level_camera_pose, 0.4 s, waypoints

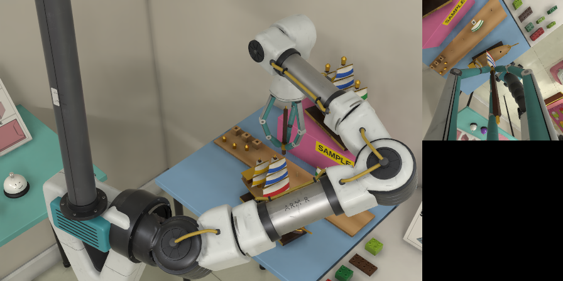R 135 954 1072, -2 100 -3, -45 -4 -89, 11, tips 0 -12 199, 10 6 199, -11 7 199. Base. Camera 1230, -3 66 75, 100 4 0
R534738518498600497455496411011t500500500i500500500m500500500 B500500500

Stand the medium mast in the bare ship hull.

R538772506497600496454495412000t500502499i497498499m502498499
